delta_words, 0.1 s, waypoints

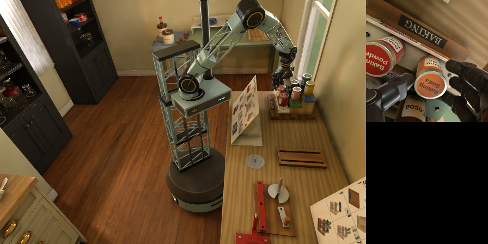R 594 939 1399, 4 100 3, -27 -2 96, 60, tips 0 -34 176, 30 39 178, 0 49 178, -30 36 178. Base. Camera 1084, -8 64 77, 99 12 0

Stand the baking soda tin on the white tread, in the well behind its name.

R left 2 up 39 away 1 tipright 1 close 1t500501500i500500500m500500500r500500500 B499500500
